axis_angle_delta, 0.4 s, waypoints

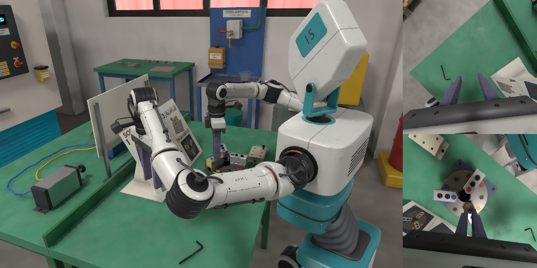R 401 107 136, 0 0 -100, -74 67 0, 10. L 380 440 198, 0 0 -100, 99 -16 0, 50. Base. Camera -234 885 697, 61 -67 -42, -74 -67 -2

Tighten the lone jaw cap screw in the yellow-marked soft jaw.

right rotation: 0.00 0.00 -1.00 48.9; gripper: 0.0
base: 0.0 0.0 0.0
